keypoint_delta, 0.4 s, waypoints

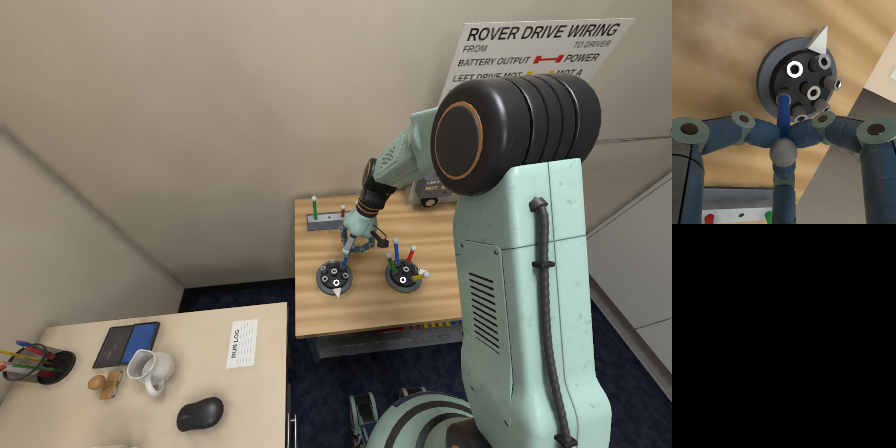R 39 620 391, -26 94 -22, -96 -27 1, 7, tips 0 -12 131, 10 6 131, -10 6 131. Base. Camera 726, 0 78 62, 100 0 0

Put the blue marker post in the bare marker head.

R500500500504501500495499500t500497500i503502500m497502500 B500500500
